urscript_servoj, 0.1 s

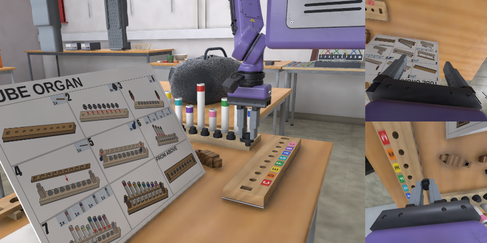R joints 110 15 37 136 53 52 13, 254 -101 91, 0 -1 -100, 100 7 0, 19. L joints 153 106 44 144 -27 -145 103, 301 330 327, 0 0 -100, 0 100 0, 94. Torso joints 819. Base. Camera -26 603 330, 54 -80 -27, -83 -55 -2
servoj([1.9153, 0.2685, 0.6491, 2.3699, 0.9306, 0.9069, 0.2339]) # right
rq_move(203) # right
servoj([2.6756, 1.8462, 0.7740, 2.5102, -0.4739, -2.5270, 1.7996]) # left
rq_move(0) # left
set_torso([0.819])
set_base([0.000, 0.000, 0.0000])

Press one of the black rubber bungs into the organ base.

servoj([1.8184, 0.0974, 0.7969, 2.3136, 0.9399, 1.0099, 0.3431]) # right
rq_move(254) # right
servoj([2.6754, 1.8478, 0.7743, 2.5101, -0.4740, -2.5276, 1.7988]) # left
